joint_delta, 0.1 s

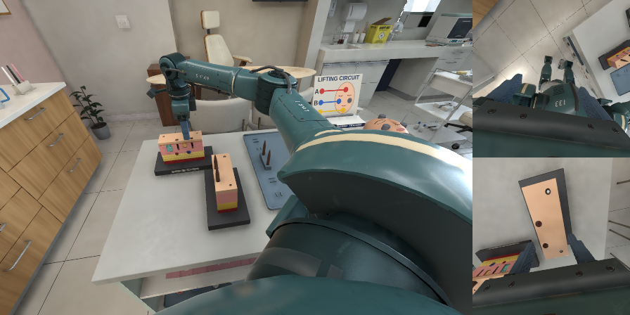R joints 90 49 -85 61 -92 94 -36, 566 -403 1029, 0 0 -100, 75 -66 0, 66. L joints 153 33 -93 94 -31 115 -107, 257 131 1387, 0 0 -100, 0 -100 0, 110. Torso joints 438. Base. Head -52 40. Camera 82 -67 1376, 47 -60 -64, -79 -62 0

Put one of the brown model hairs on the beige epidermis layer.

R496546503548502501502500 B500500500
